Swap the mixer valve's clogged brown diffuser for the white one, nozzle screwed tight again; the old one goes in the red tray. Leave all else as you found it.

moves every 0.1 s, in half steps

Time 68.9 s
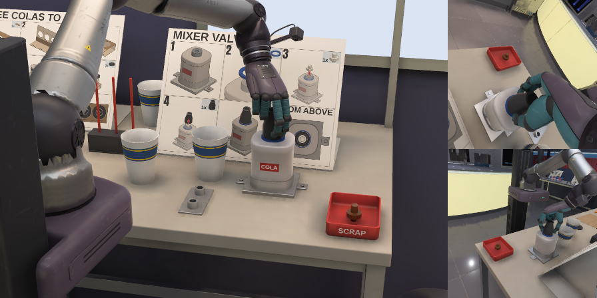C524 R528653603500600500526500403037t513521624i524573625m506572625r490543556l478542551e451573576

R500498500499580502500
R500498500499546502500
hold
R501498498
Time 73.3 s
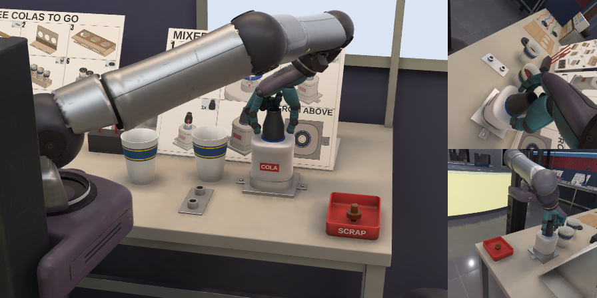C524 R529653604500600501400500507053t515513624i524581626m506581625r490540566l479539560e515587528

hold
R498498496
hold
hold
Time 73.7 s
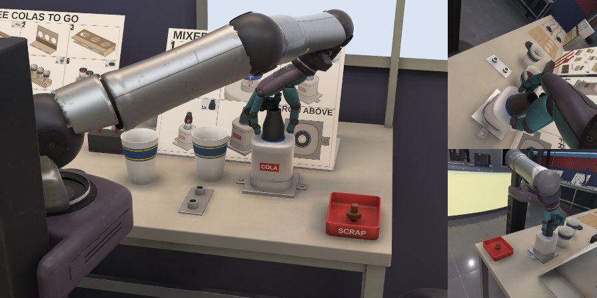C524 R529653603500600500400500503053t515513624i524581626m506581625r490540566l479539560e514588531

Rt500507500i500493500m501493500
Rt500512500i500488500m501488500
R498498499500502500500t500512500i500488500m500488500
R498498499500508500500t500502499i499498499m500500499
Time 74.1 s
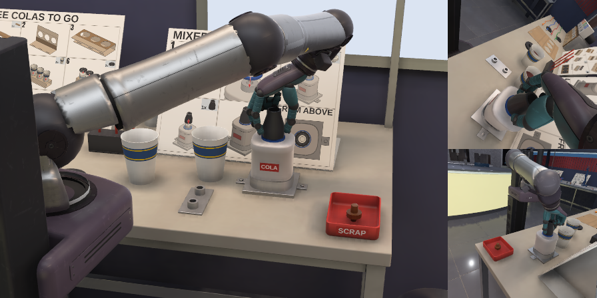C524 R529653604500600500400500503039t515519625i525573626m506573626r490540566l479539560e514588531

R498500499500526500500t501510498i498496498m500498498r500500498l500501498
R498500499500550500500t501518496i498492498m500494497r500500497l501500497
R498498499500580500500t502520495i499490498m499491497r500500497l501500497
R498498499500604500500t502521495i499488498m499489497r500500497l501500497e507448397
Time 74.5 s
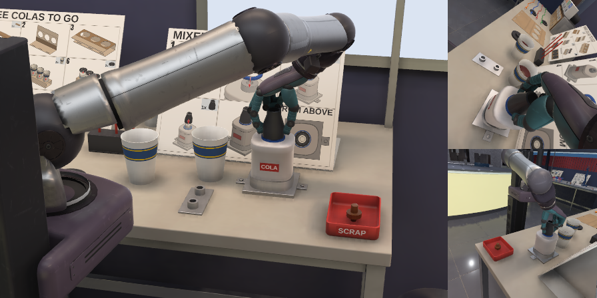C524 R529653604500600500406500534038t515521624i524574625m506573625r490540563l479539557e515584524

R498498499501618498500r500500497
R498498499501624498500i498487497r500500497l500500498
R498498499503626500500r500500497l500500498
R497498500503626500500
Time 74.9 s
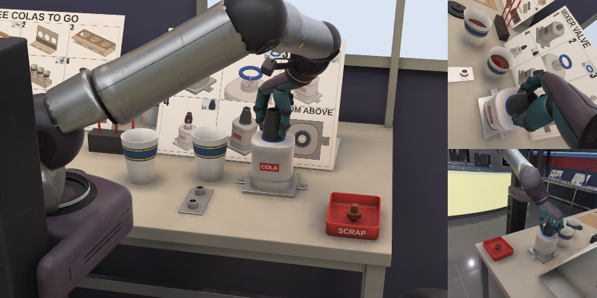C524 R529653604500600499451501587037t515520624i524573625m506572625r491540559l479539554e513572508

R498498499503626500500t502515497i499492499m500494499r500501497l500501498
R496500499501624498500t502516497
R496500499501618498500t502519496i499491499m500493499
R497500497501610498500t502521495i499489498m500492498r499501499l500501499
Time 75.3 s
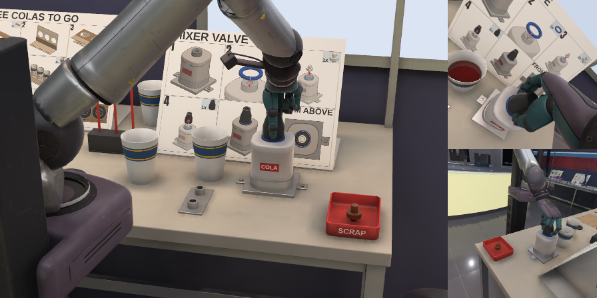C524 R529654603500600499519501598038t514520624i524573625m506573625r491541557l479540552e499552510

R498500499501600498500t503522495m500491498e362420615
R498500499501588498500t504522495r499501499l500501499
R498498499498580499500r500501499e369464619
R498500499498574499500
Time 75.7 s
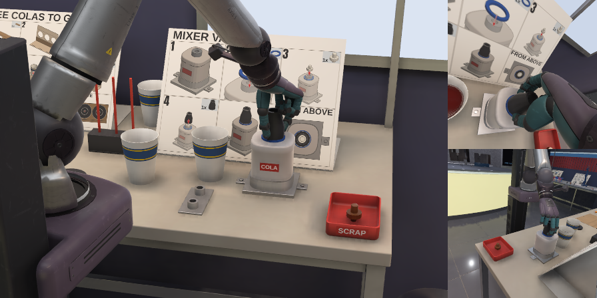C524 R529654603499600500565500576037t514520624i524573625m506573625r490542556l478542551e477541528

R497500500498574499500e372498616
R497498500498576499500e374512610
R497500500498578499500
R500500500497590497500e385544607
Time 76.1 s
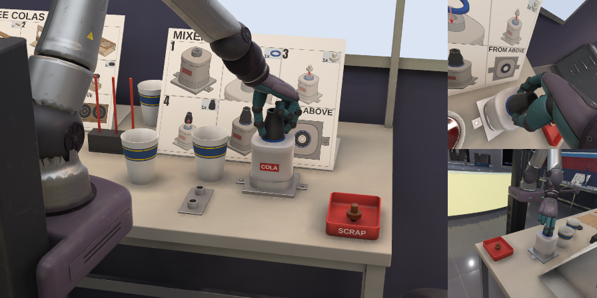C524 R529654603499600501591501541037t514520624i524573626m506573625r490542556l478542551e457541545

R500498500497606497500
R499498502497612497500
R499498502497606497500
R499498502498590499500
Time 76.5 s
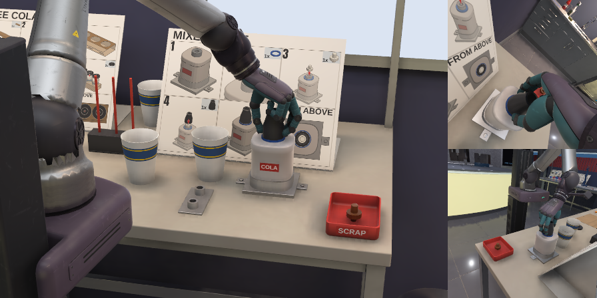C524 R529654603500600501598500481038t514520624i524573626m506572625r490542556l478542551e442551561

R499498502497574500500
R500498500497562500500
R500498500497558500500
R498498499497556500500t506522495m500491497r500501500
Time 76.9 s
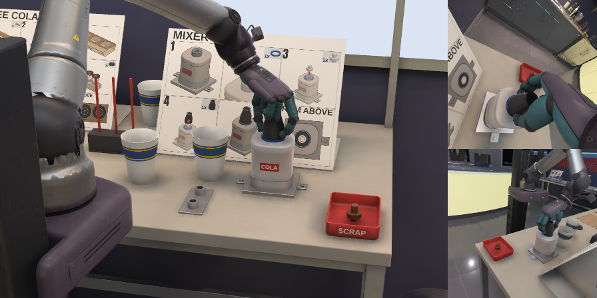C524 R529654604501600500585500447037t511520624i524572625m506573625r490542556l478542551e440559568

R498498499499556502500
R498498499499556502500t510522495m499490497
R498498499499556502500
R498498499499546502500
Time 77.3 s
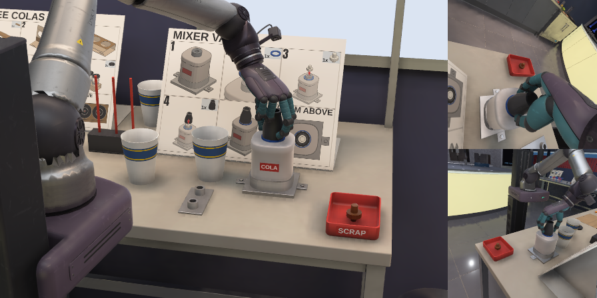C524 R528654603500600500564499423037t509521624i525572625m506573625r490543556l478542551e443566573

R500498497500500500500t514522495i497489497
hold
R501498498t517522495
hold
